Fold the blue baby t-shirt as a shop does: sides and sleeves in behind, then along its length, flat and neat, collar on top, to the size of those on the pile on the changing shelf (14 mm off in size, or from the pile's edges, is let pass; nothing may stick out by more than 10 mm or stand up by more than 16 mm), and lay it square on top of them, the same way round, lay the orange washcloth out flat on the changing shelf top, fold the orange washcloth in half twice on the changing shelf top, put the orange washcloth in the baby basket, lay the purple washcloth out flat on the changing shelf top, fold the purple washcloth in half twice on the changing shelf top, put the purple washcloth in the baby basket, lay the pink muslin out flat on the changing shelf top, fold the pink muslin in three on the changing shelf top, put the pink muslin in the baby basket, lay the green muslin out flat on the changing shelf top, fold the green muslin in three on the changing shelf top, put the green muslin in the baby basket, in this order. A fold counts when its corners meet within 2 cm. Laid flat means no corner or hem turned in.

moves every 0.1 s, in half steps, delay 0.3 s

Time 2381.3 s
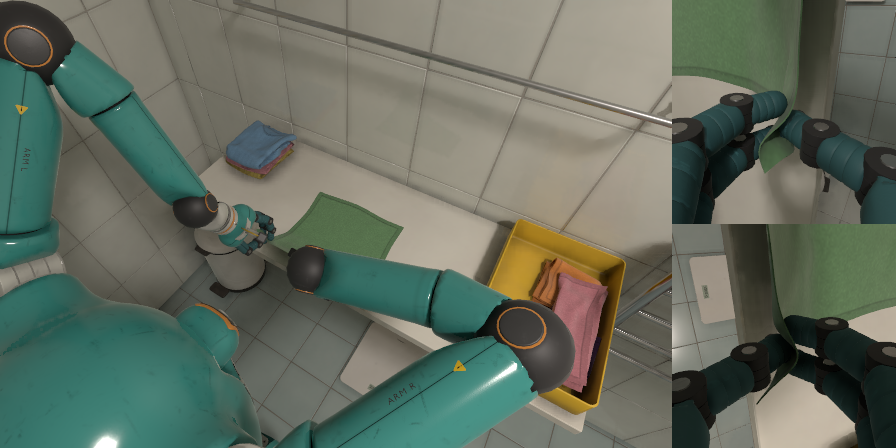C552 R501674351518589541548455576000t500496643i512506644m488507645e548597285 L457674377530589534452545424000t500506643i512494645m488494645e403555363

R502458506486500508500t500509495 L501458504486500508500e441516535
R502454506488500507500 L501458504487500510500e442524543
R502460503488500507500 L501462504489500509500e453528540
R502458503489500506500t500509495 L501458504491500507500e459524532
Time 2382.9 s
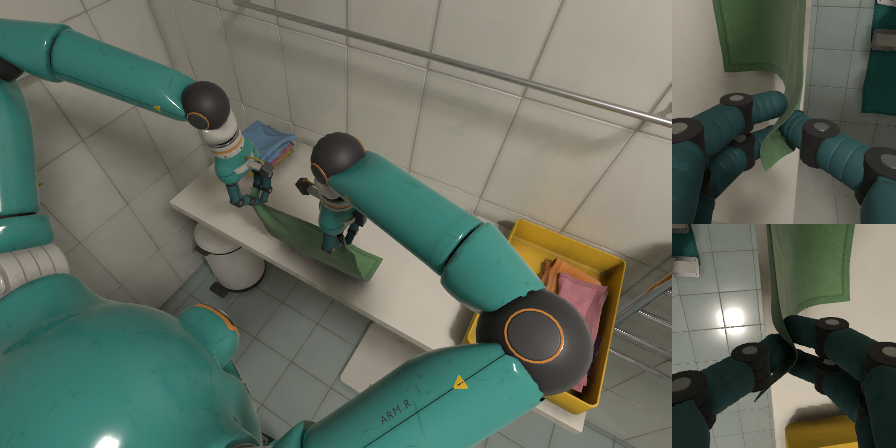C552 R502645352502599516553486584000t500496643i512507645m488507645e544586283 L458645378513599508447514416000t500506643i512493645m488494645e379565379

hold
hold
hold
hold
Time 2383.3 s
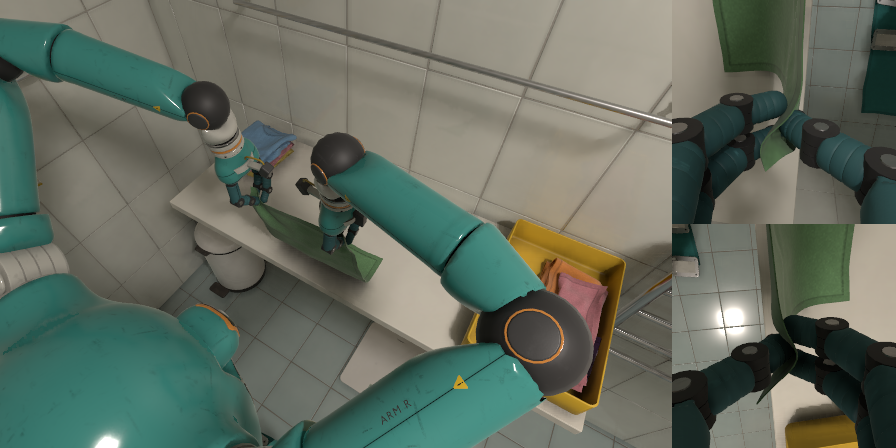C552 R502645352502599516553486584000t500496643i512507645m488507645e544586283 L458645379513599508447514416000t500506643i512493645m488494645e379565379

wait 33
R510502513497500502500 L510500515497500502500
R517502528494500505500 L517502528495500504500
R521506532492500506500 L519506533492500503500
R518504529491500505500 L517506530491500505500
R514506524492500503500 L516506526492500506500
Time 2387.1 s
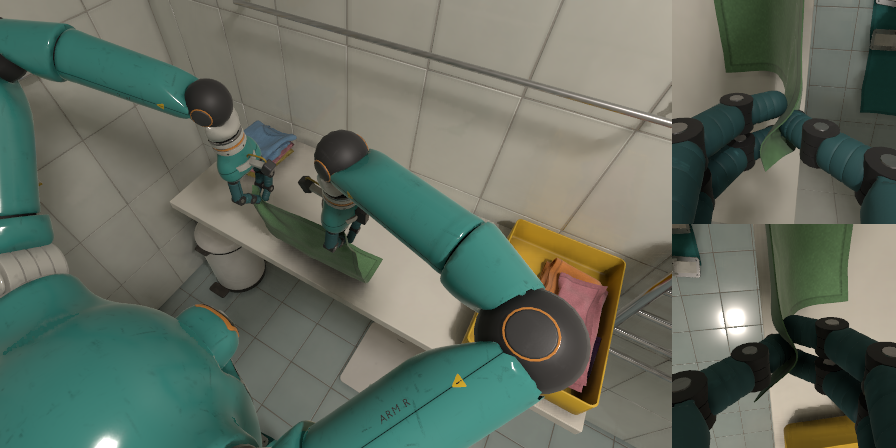C552 R504645354501599514553488584000t500496643i512507645m488507645e544587284 L459645380512599506447512416000t500506643i512493645m488494645e380565379

R513506523492500503500 L513506523494500505500
R512510518494500505500 L511510520492500503500
R511514517492500506500 L509514518491500505500
R510520515491500505500 L510518515492500506500
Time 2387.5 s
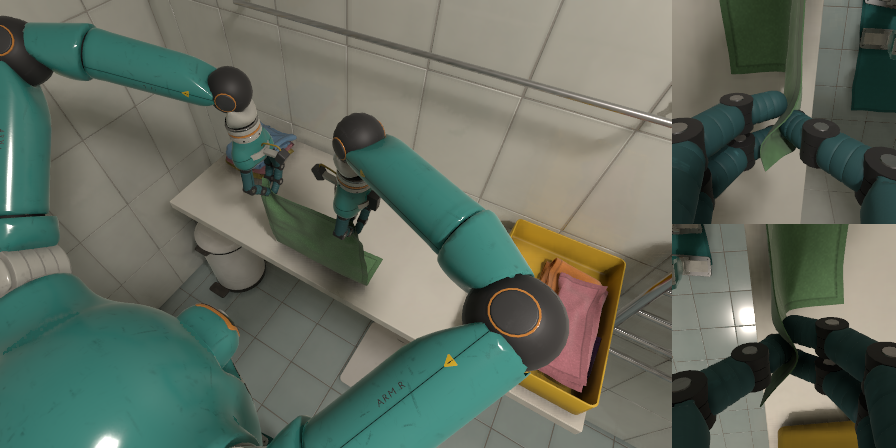C552 R508646361497600507553496585000t500496643i512507645m488507645e543590290 L463646387508600500447504415000t500506643i512493645m488494645e386570383

R510522515492500503500 L508522514494500505500e525510506
R510522515495500504500 L510522515492500503500
R510522515495500504500 L509522518494500502500
R511526517492500503500 L509528518495500504500
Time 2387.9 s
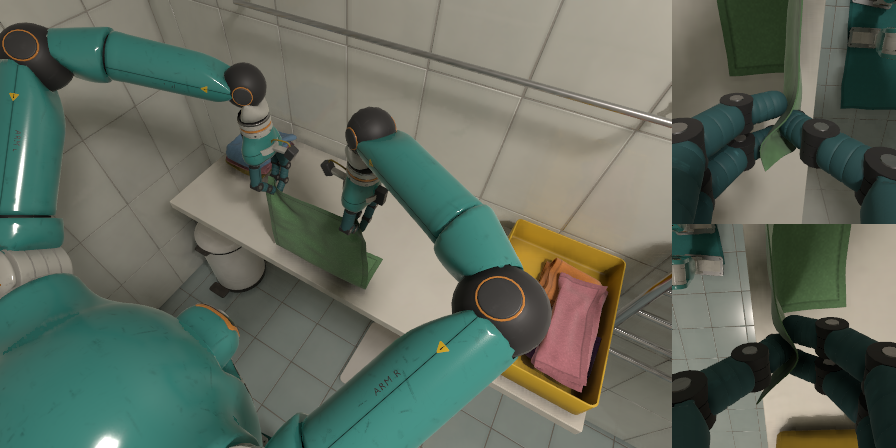C552 R509650363493600502553502585000t500496643i512507645m488507645e542593293 L465649390505600494447498415000t500506643i512493645m488494645e389573385

R512526518494500502500 L511526520495500504500
R511526520495500504500 L512526518495500504500
R513528520495500504500 L511528520495500504500
R513530520495500504500 L512528521495500504500
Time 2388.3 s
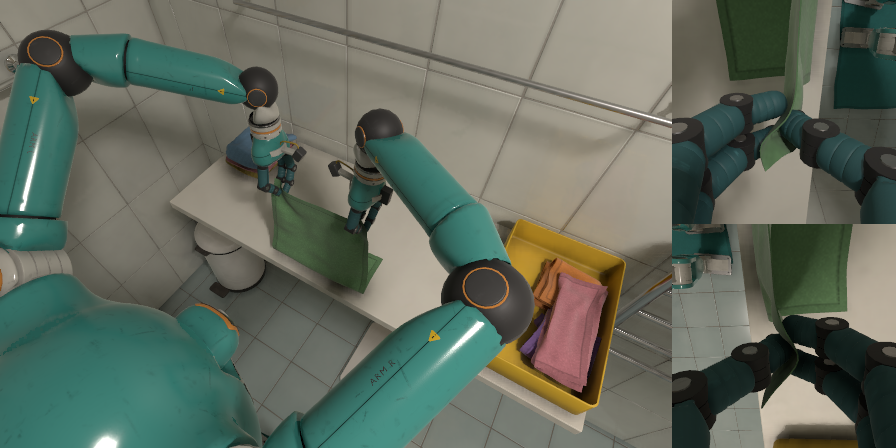C552 R512655367490599496553508584000t500496643i512507645m488507645e540597299 L468655394502599489447492416000t500506643i512493645m488494645e395577387

R513528520495500504500 L512528521494500502500
R507520512 L507520512497500502500
L502508503498500501500
L500498500
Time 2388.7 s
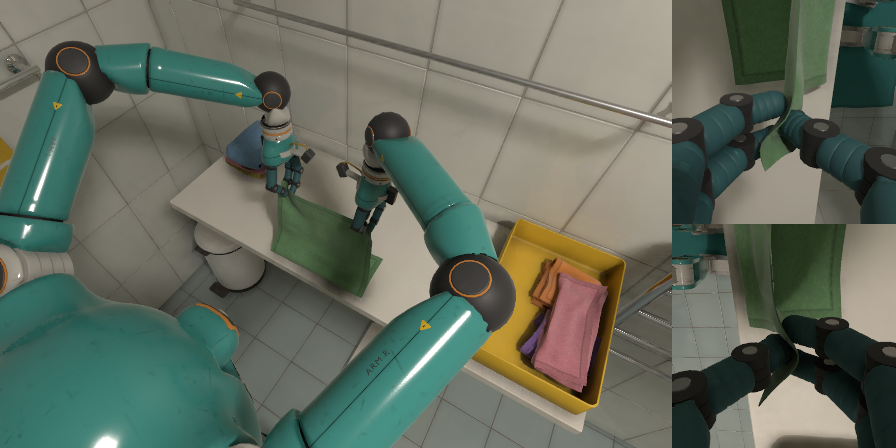C552 R515661372487599492553514584000t500496643i512507645m488507645e538602303 L470661398499599485447487416000t500506643i512493645m488494645e401583389

hold
hold
R501500502
hold
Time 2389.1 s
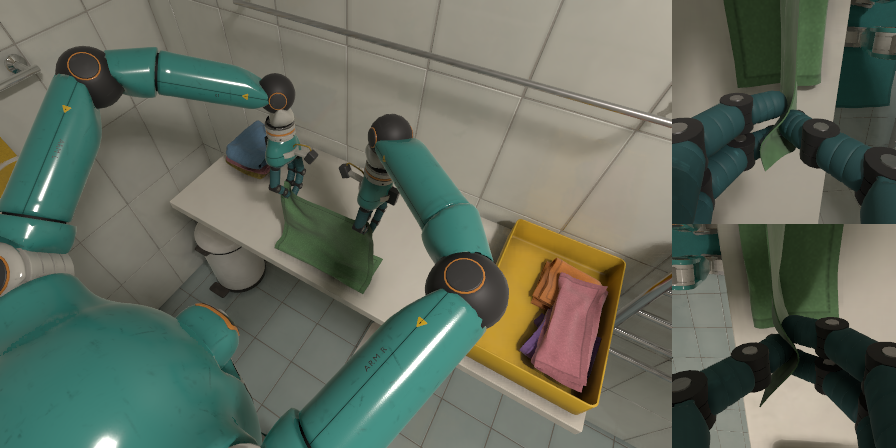C552 R515662372487599492553514584000t500496643i512507645m488507645e538603304 L471662398499599484447486416000t500506643i512493645m488494645e401584390

hold
hold
hold
hold
hold
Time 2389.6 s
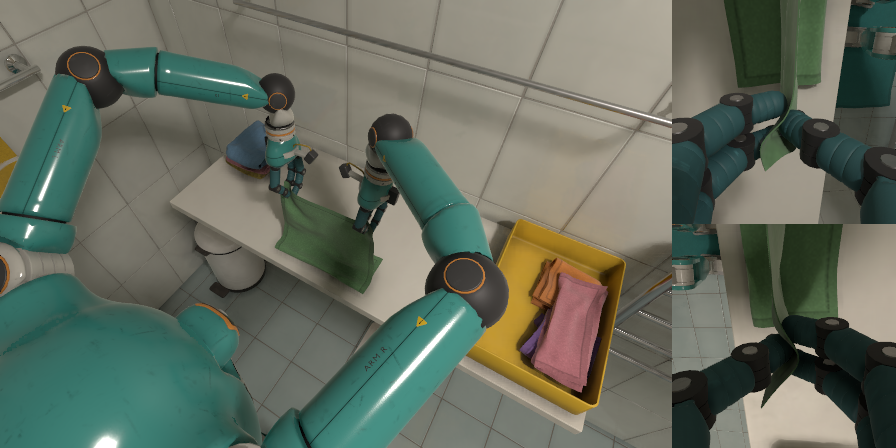C552 R515662372487599492553514584000t500496643i512507645m488507645e538603304 L471662398499599484447486416000t500506643i512493645m488494645e401584390

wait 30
R503510508 L505508509
R510518515497500500500 L508518517
R512524518 L511524520498500501500
R512522518498500501500 L512524518498500501500
R511522517 L511522517498500501500
R511522517498500501500 L510522515498500501500
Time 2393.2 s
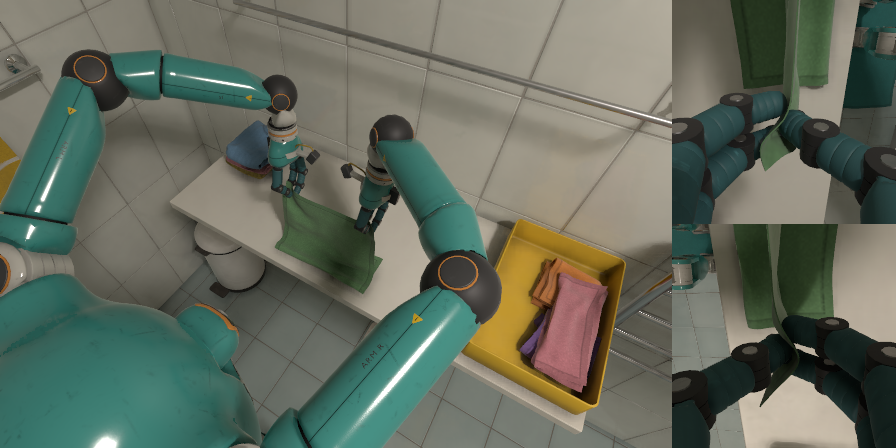C552 R516665374487599491553515584000t500496643i512507645m488507645e537604306 L472665401499599484447486416000t500506643i512493645m488494645e403586390

R511524517 L509522518498500501500e521518501
R511524517 L509522518e523516500
R512522518498500501500 L511522517498500501500
R511520517 L510520515
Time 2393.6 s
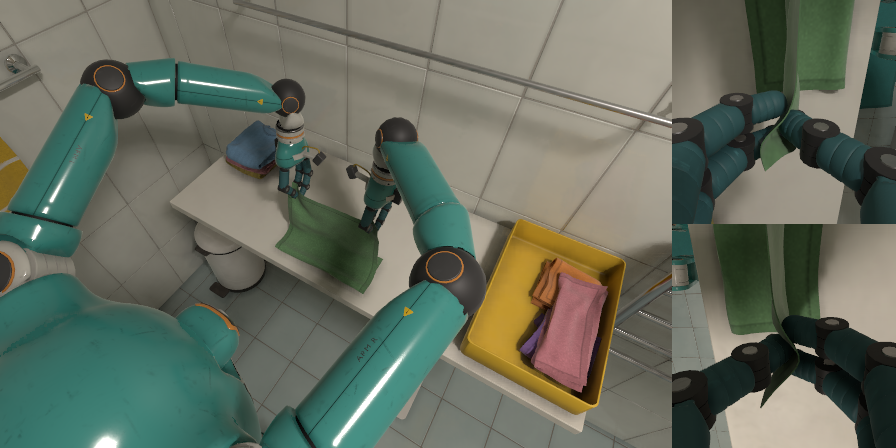C552 R519670378485598490552516584000t500496643i512507645m488507645e534609310 L475670405497598482447483417000t500506643i512493645m488494645e408591391

R506514508 L506514511
R502504503
L500500500
hold
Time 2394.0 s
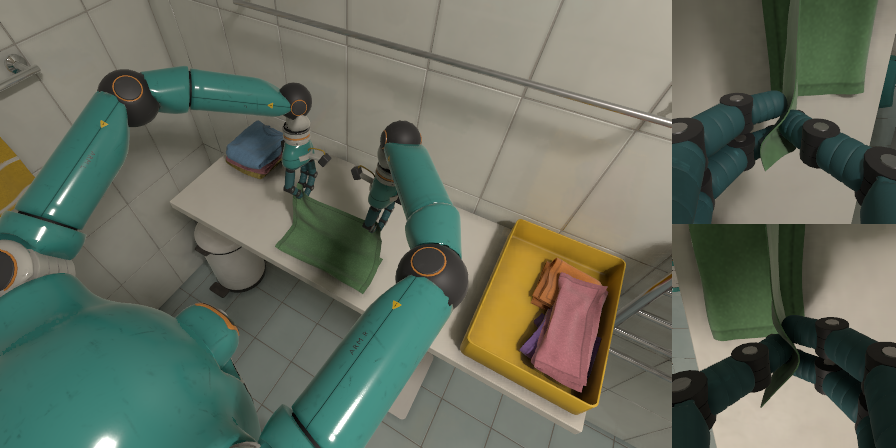C552 R521674381485598489552518583000t500496643i512507645m488507645e531612313 L476674408497598481448482417000t500506643i512493645m488494645e411595391

hold
hold
hold
hold
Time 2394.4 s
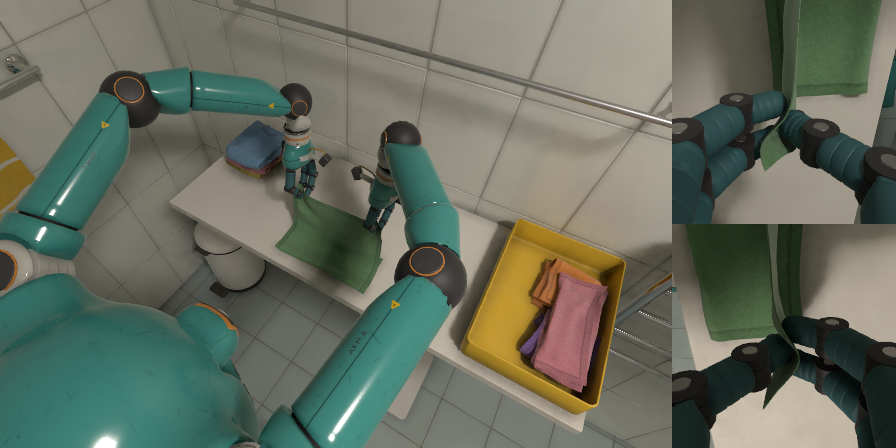C552 R521674382485598489552517583000t500496643i512507645m488507645e531613314 L477674408497598481448483417000t500506643i512493645m488494645e412595391

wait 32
R505514506503500498500 L503512508503500498500
R507526512506500495500 L507524512508500497500
R506528511508500497500 L506528511508500497500
R504518505509500495500 L504522505509500495500
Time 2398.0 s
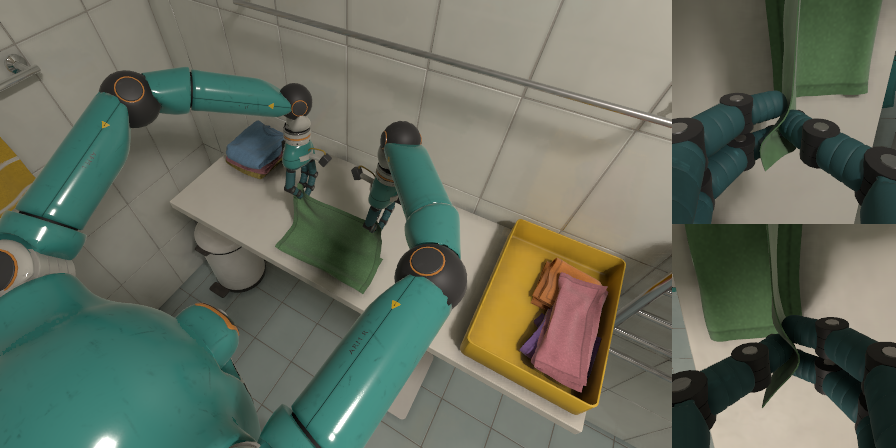C552 R521674382485598489552517583000t500496643i512507645m488507645e531613314 L477674408497598482448483417000t500506643i512493645m488494645e412596392

R500514497511500494500 L499516498511500494500
R495510491512500493500e524484476 L494510492512500493500
R492508486512500493500 L490506487512500493500
R489506483512500493500 L489506483511500491500
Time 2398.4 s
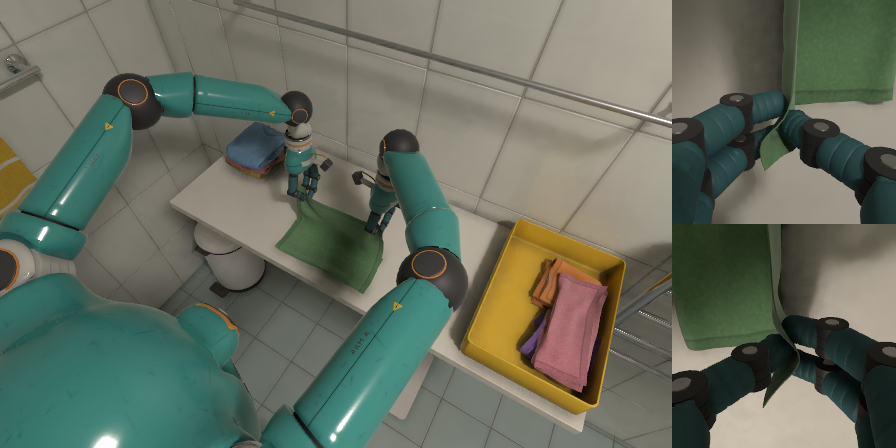C552 R522680384489599495553510584000t500496643i512507645m488507645e533614312 L478680410500599488447490416000t500506643i512493645m488494645e411596392

R491508482511500494500 L491510482509500493500
R492510483509500495500 L492512483511500494500
R490514485511500494500 L489514483511500494500e492478493
R489516483511500494500 L489514483511500494500
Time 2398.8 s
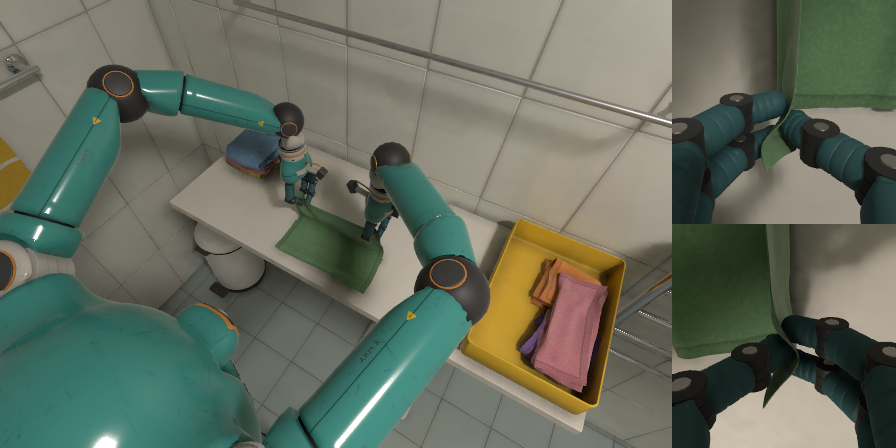C552 R520682381494600504553499585000t500496643i512507645m488507645e538611306 L476681407506600496447500415000t500506643i512493645m488494645e406591392

R489514480509500493500 L488514482509500495500
R489514480508500494500 L488514482508500494500e487492500
R488516482509500495500 L488516482509500493500e486494501
R489518483509500495500 L489516483511500494500e488496502
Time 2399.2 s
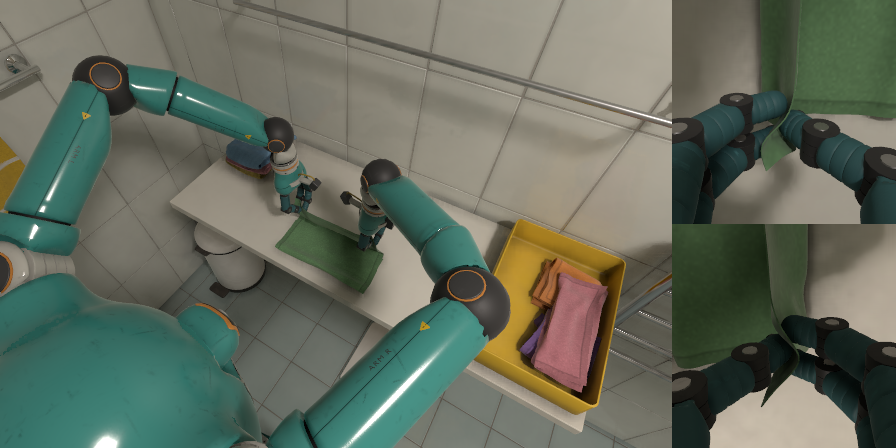C552 R519684378498599511553492585000t500496643i512507645m488507645e541610303 L474684404510599503447508416000t500506643i512493645m488494645e405588391

R491516482509500495500 L491514482509500495500i500508496e494496499
R489516480509500495500 L489518480508500497500e497498500
R489514483509500495500 L489516483508502494500e497498500
R488518482506500495500 L488518482506502495500e498502501
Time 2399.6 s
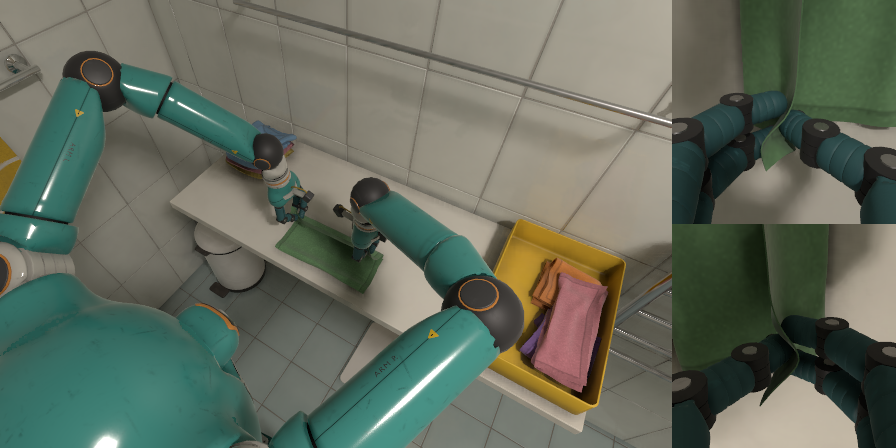C552 R516688374503598518552483584000t500496643i512507645m488507645e544609298 L472688400515598511448518417000t500506643i512493645m488494645e402586391

R489516483506500495500 L489516483508500497500e498502501
R490512485508500497500 L489512483509500495500e497504502
R491514482506500498500e503496495 L491514482506500495500e494508505
R492512483505500496500 L490514485e495512507
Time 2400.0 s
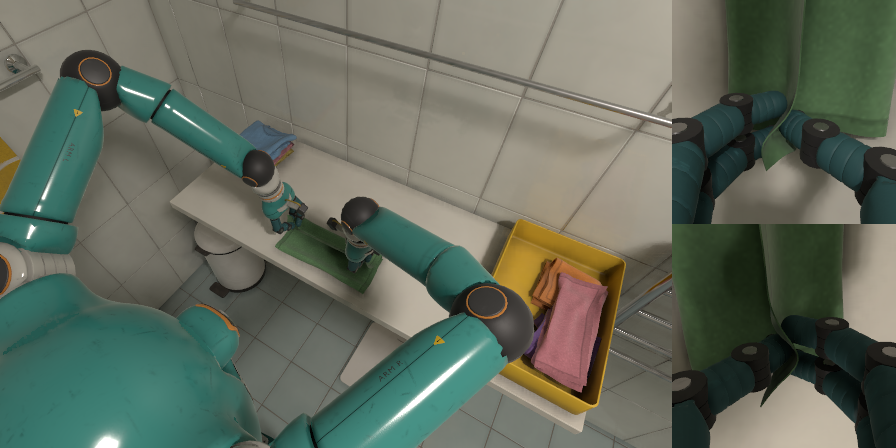C552 R514692370507597524551476582000t500496643i512507645m488507645e546609296 L469691397519597517448524418000t500506643i512493645m488494645e401586391

R491506489505500496500 L493508488503500498500e492510506
R492512486503500498500 L493510488503500498500e493514508
R495508491 Le497510505
L499502498502500499500
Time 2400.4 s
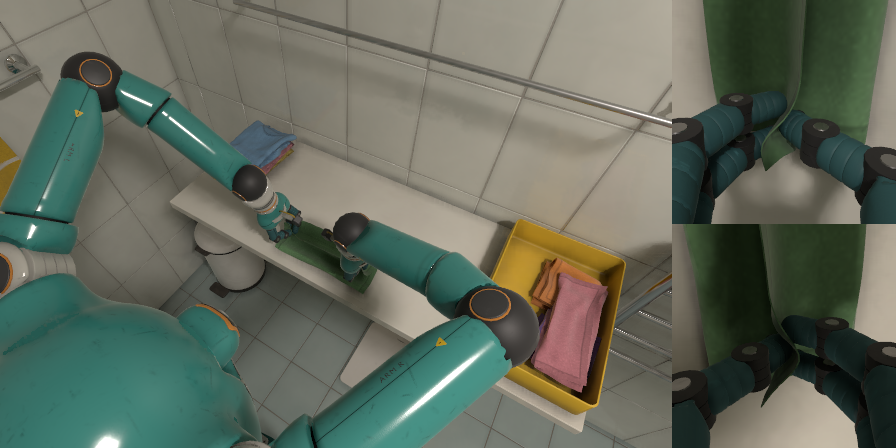C552 R512694367510595529551470581000t500496643i512507645m488507645e546608295 L467694393522595521449529419000t500506643i512493645m488494645e400588392

hold
L499500498
hold
hold
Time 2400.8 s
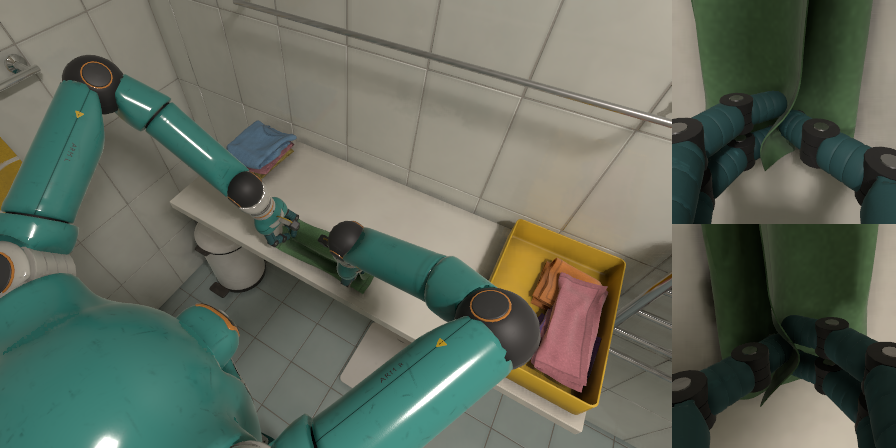C552 R511695366511595530550469581000t500496643i512506645m488507645e546609295 L467695392523595522449531420000t500506643i512493645m488494645e399589393

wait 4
R499500498493500501500t500509496 L499500498495500507500t500491496i500508497m500508497
R496500495485502504500t500504498i500496499m500496498 L496500495492498512500t500495498i500504498m500504498
R495498494483502504500t500495501i500503501m500502500 L495498494490498516500t500503501i500498500m500497500
R495498491483502504500t500490502i500506502m500506501 L497498492488498514500t500508502i500494501m500493501
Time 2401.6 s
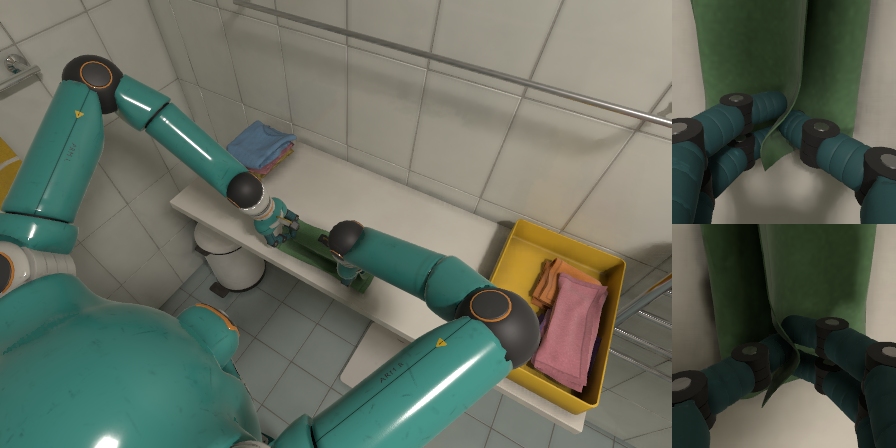C552 R511695365510595529550469581000t500496643i512506645m488507645e546609296 L467695392522595522449531419000t500506643i512493645m488494645e400589393

R494500492483500504500t500487503i500510502m500509502 L497498492488498514500t500512502i500490501m500490501
R493500491483500504500t500492501i500506501m500506501 L494500489488500514500t500508501i500494501m500493501
R493498491485500504500t500495500i500505500m500505500 L494500489490500510500t500506501i500495501m500495501
R493498491489500506500t500497500i500504500m500504500 L494500489489500506500t500504500i500496500m500496500
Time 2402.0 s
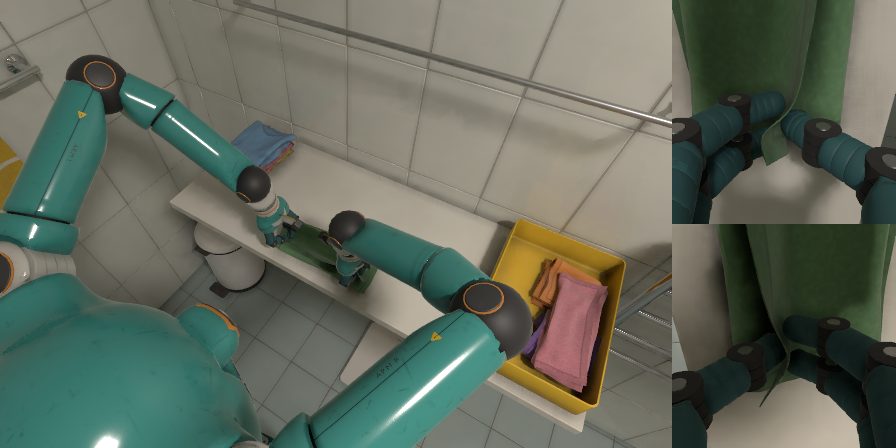C552 R510695364508598517552481583004t500489644i512510646m488510646e544609298 L465695390512598514448519417004t500510644i512490646m488490646e402589392

R494500489489500506500 L493500488489500506500i500497500m500497500
R493500488491500505500t500497500i500503500m500503500 L493500488491500507500t500502500i500497500m500497500
R493500488491500505500m500502500 L493500488492500506500
R492500486489500506500 L493500488491500505500
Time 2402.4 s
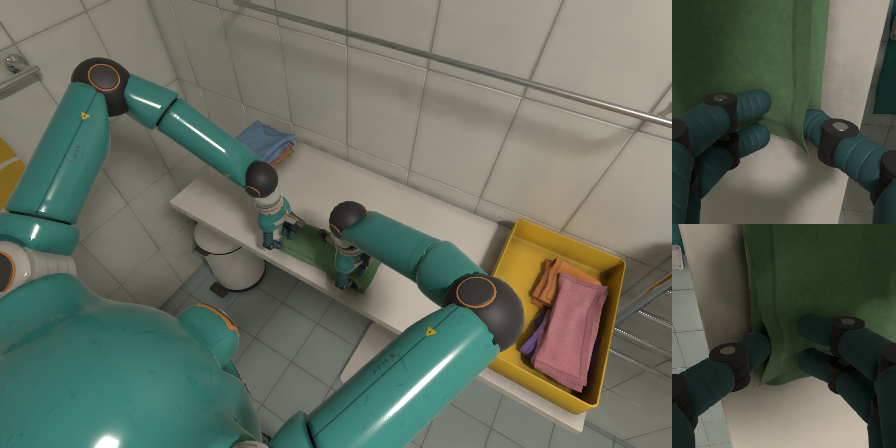C552 R508695361504600507553492585018t500482645i512517647m488517646e543609300 L464695388505600507447508416019t500519645i512483646m488483647e402591393

R492500486492500506500 L492500486491500505500
R490500485494500505500 L490500485492500503500
R492500483494500502500 L490500485495500504500
R489500483494500502500 L489500483495500504500e500494497
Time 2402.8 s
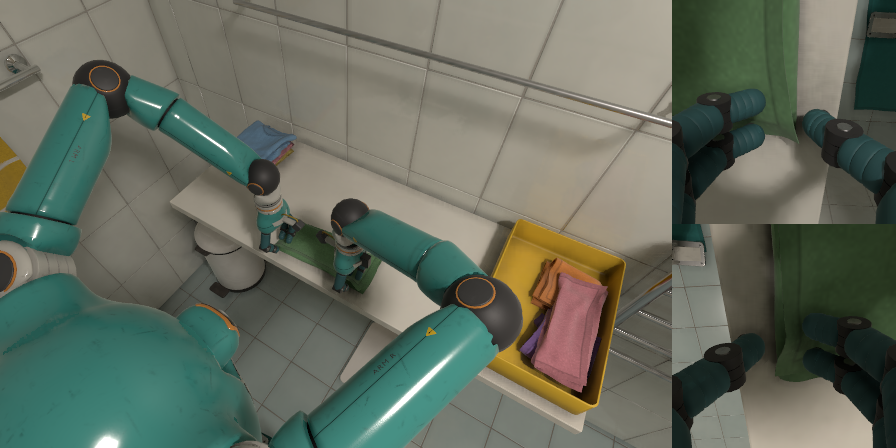C552 R507695359501600501553499585022t500480645i512519646m488519646e543610300 L462695385501600501447501415022t500520645i512481647m488481647e402592393

R490498485495500504500 L490498485494500505500
R492496486494500505500m500501500 L492496486492500503500t500501500i500499500
R492492486 L492492486
R491482489497500502500t500499500i500501500 L493482488498500501500t500501500m500499500
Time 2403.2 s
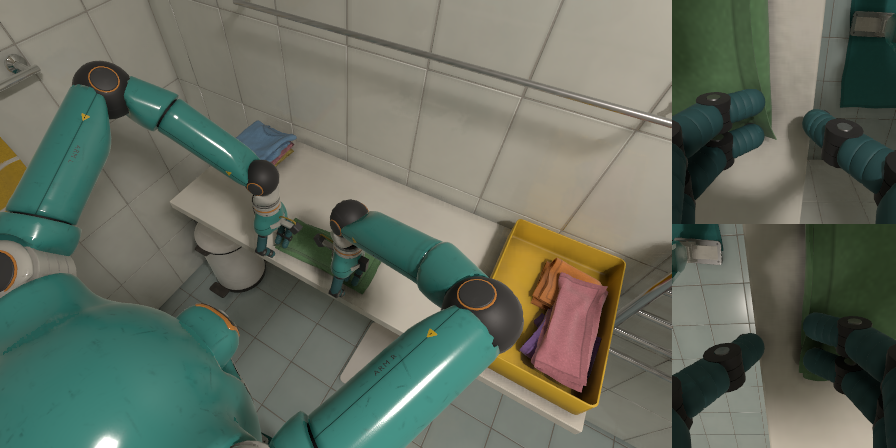C552 R504695355498600496553505585022t500480645i512519646m488519646e544610299 L460694381497600496447495416022t500520645i512481647m488481647e402591393

R494472489 L494472489498500501500t500501500
R496468488498500501500t500497500i500503500m500502500 L494468489497500502500t500503500i500498500m500497500
R495466491497500500500t500498500 L493466491
R494464492t500497500i500504500m500504500e498474494 L495464491t500503500i500496500m500497500
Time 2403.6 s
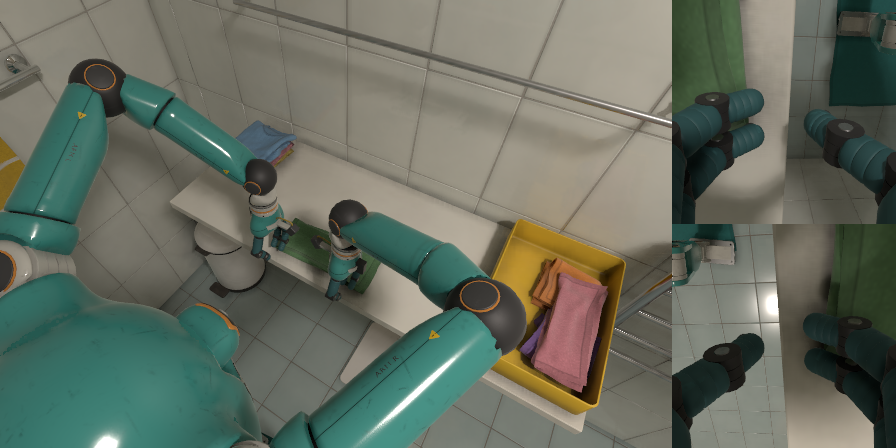C552 R502692352495600493553509585023t500479645i512520646m488520646e544608298 L458692378496600493447492416024t500521645i512480647m488480647e400590393

R493462491498500501500m500503500e498472491 L495462491t500502500i500497500
R495464491 L495464491
R498476494 L496476495498500501500m500499500
hold
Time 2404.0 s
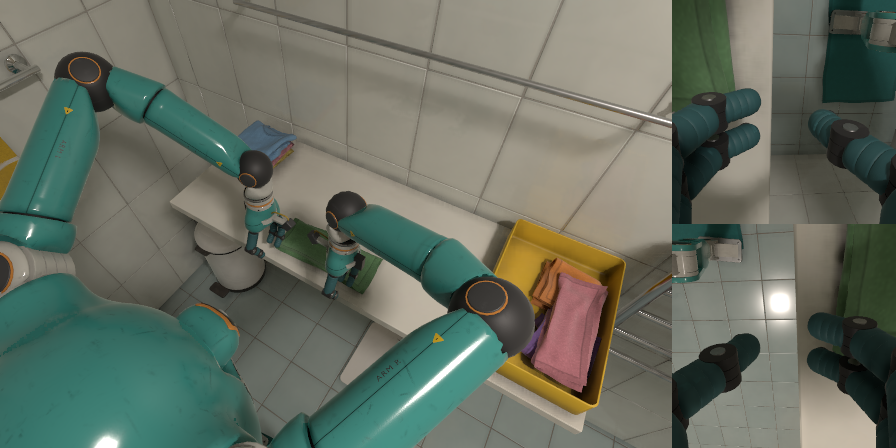C552 R501684350495600492553510584029t500476645i512523647m488523647e544603296 L457684376495600492447490416030t500524645i512477647m488477647e396586392

hold
hold
hold
hold
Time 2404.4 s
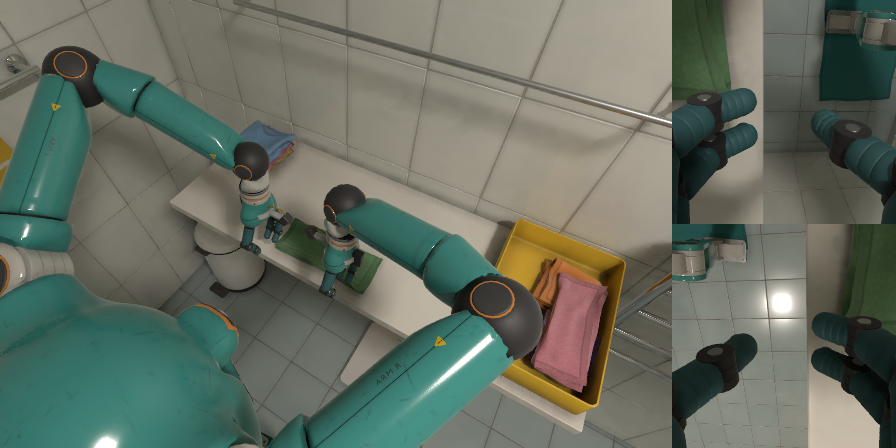C552 R500680349494599491553510584031t500475645i512524647m488524647e544602295 L456680375495599491447490416032t500525645i512476647m488476647e395585391

L500500497
R500498500
hold
hold
hold
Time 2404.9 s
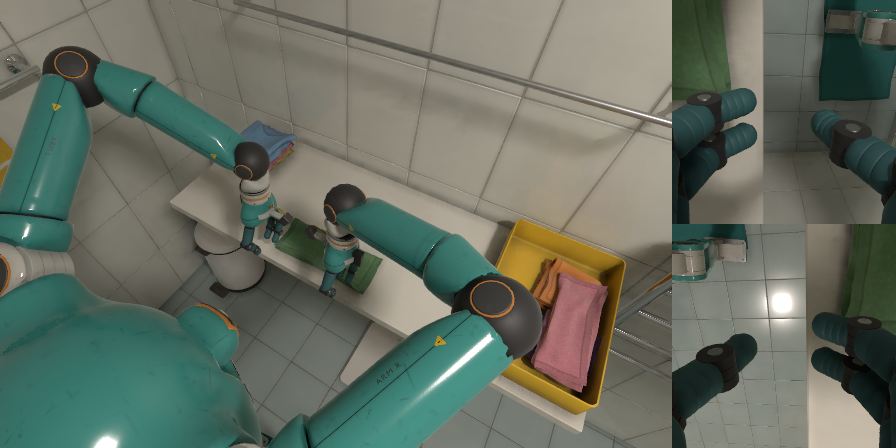C552 R500680349494599491553510584032t500475645i512524647m488524647e544602295 L456680375494599491447490416032t500525645i512476647m488476647e395585391

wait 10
Rt500499500 L498498501500486500500
R500500500502500499500 L500496503503472500500t500501500m500499500e499486493
L498496504503468500500
R502500499502500499500 L500496503503468500500
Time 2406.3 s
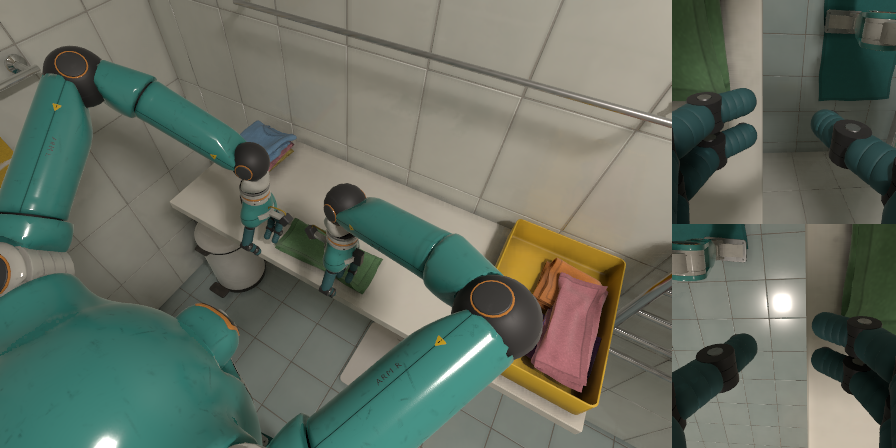C552 R500680349494599491553510584032t500475645i512524647m488524647e544602295 L456680375494599491448490415032t500525645i512476647m488476647e395584391

R503502500502500499500 L498498504503468500500
R501500502502500499500t500499500i500501500m500501500 L498498504503468500500t500501500i500499500
R501500502502500499500 L498498504503468500500
R501500502502500499500m500501500 L500496503503468500500i500499500m500499500e504488492
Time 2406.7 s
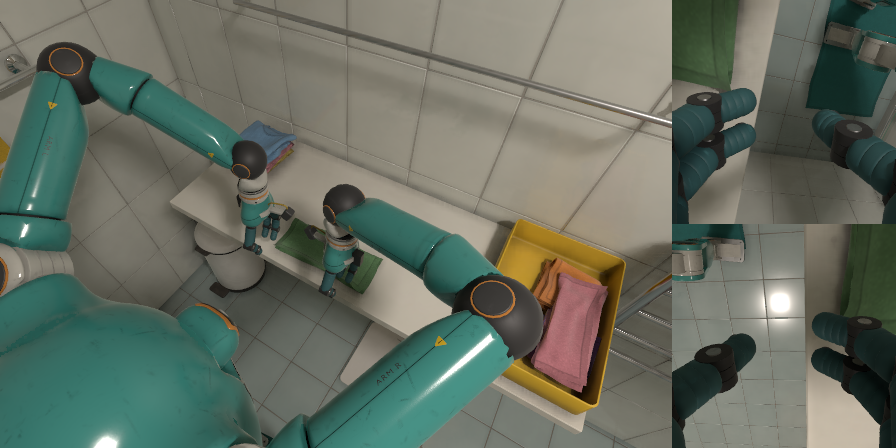C552 R501680349495600493553509584032t500475645i512524647m488524647e544601295 L456679376496600492470491405033t500526645i512476647m488475647e395582390

R503500500502500499500m500501500 L500498503501468502500
R503500500502500499500i500501500 L500498503500468500500i500499500
R501500502502500499500 L501498504502468499500
R500500500502500499500t500499500m500501500 L500498503503468500500t500501500i500499500m500499500
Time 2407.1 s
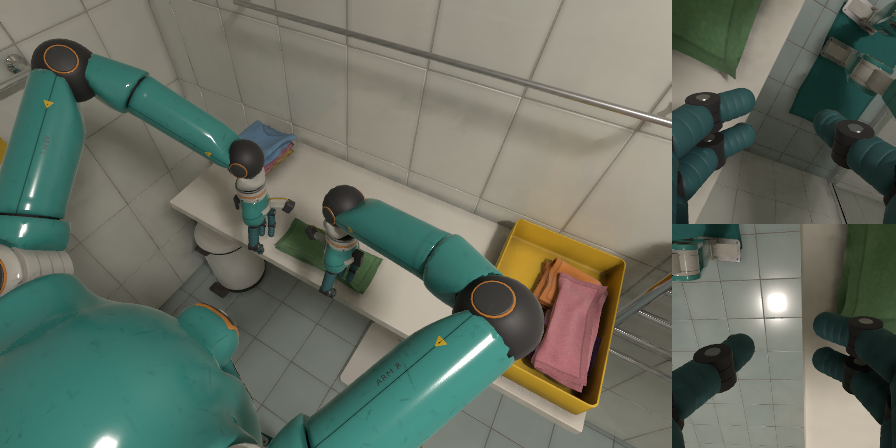C552 R501680349496600494553508585034t500474645i512525647m488525647e544601295 L456679377498600493490493401034t500526645i512475647m488475647e394580389

R500500500503500500500 L500498503503468500500e508484488
R503500500503500500500 L501498502503468500500
R503500500502500499500 L501500502501468502500
R501502502502500499500 L500500503501468502500
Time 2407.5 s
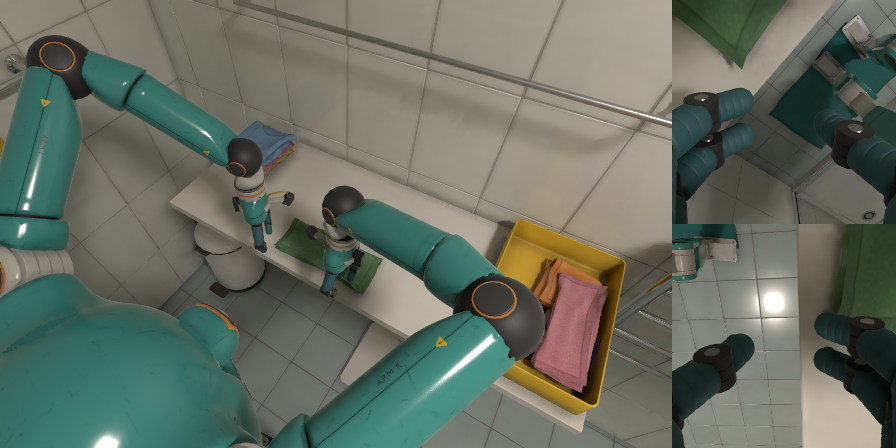C552 R501680349497600495553506585035t500473645i512526647m488526647e545601294 L456678377499600494517494402036t500527645i512474647m488474647e395577387

R501500504503500498500 L501500504503468500500e498500501
R502500503t500499500i500501500m500501500 L500500503503468500500t500501500i500499500m500499500e494504505
R501500502502500499500 L500500503503468500500
R501500502i500501500m500501500 L502498503503468500500i500499500
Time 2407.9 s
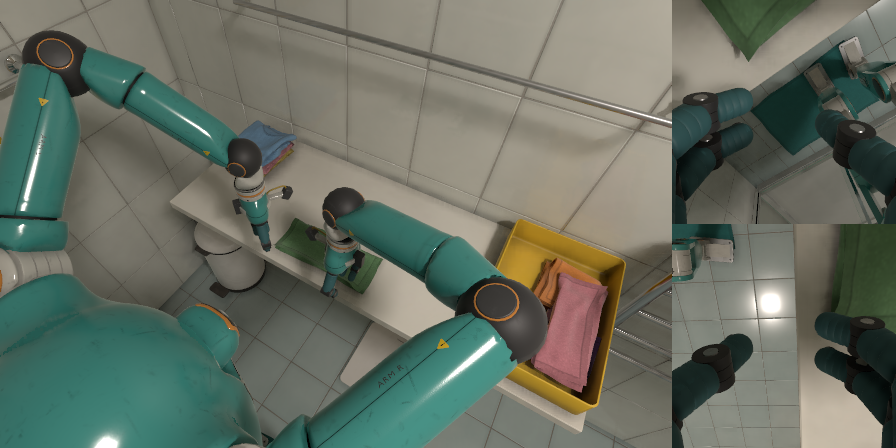C552 R502680349498600496553504585036t500473645i512526647m488526647e545601294 L456678378500600495538496407036t500527645i512474647m488474647e395576386

R501500502502500499500i500501500 L502498503503468500500
Rt500499500m500501500 L502500503501468502500t500501500i500499500e503500500
R501500502502500499500 L501500502501468502500
R502502503i500501500 L500500503503470500500m500499500
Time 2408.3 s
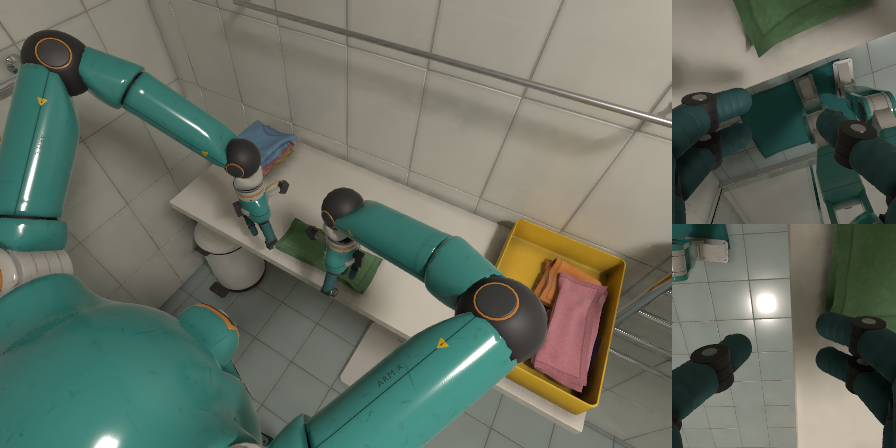C552 R502680350499600498553502585038t500472645i512527647m488527647e545601294 L456678379500600498561498421038t500528646i512473647m488473647e396575386

R504502502502500499500 L501500502503470500500e501502502
Rt500499500i500501500m500501500 L502500503503468500500e498508507
R502500503 L502502503501468502500
R501500504i500501500 L502502503500468503500t500501500i500499500m500499500
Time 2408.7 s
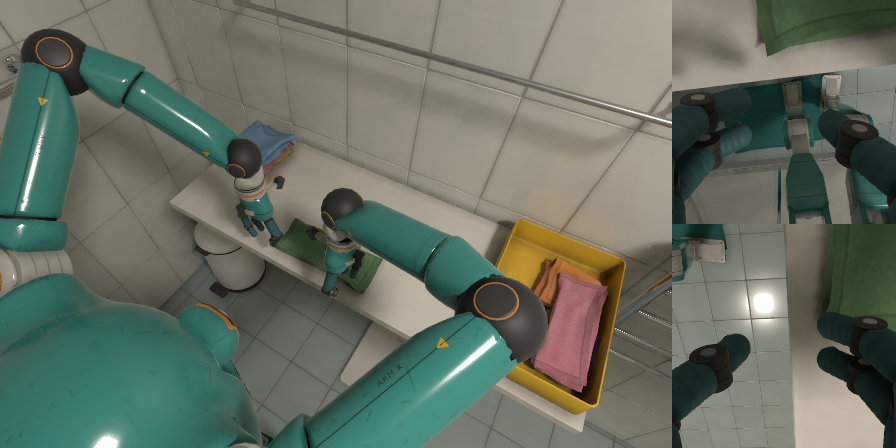C552 R502680351499600499553501585039t500471645i512527647m488528647e545601294 L456678379500600499576499435039t500529646i512473647m488473647e396575385

R501500504497500502500 L505502503498468504500
R504502505t500499500i500501500m500501500 L505502503498468504500
R504502505497500502500 L504502505498468504500
R504504505497500502500i500501500m500501500 L504504502499468506500i500499500
